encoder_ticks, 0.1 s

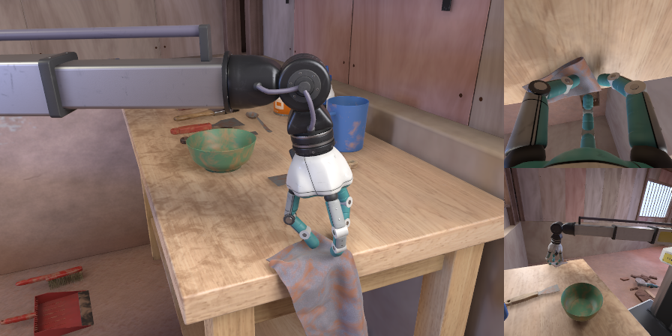R joints 25 211 211 -2 -80 10, 864 -395 19, 14 -11 -98, 80 -57 18, 33, tips 0 -23 146, 22 13 147, -21 13 147. Torso joints 661. Camera 576 -875 378, 30 87 -39, 94 -34 -3
2336,211,211,2023,1138,2167,33,0,-23,146,22,13,147,-21,13,147,661

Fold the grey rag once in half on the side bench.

2312,202,202,2019,1142,2190,36,0,-28,148,22,13,147,-21,12,147,661
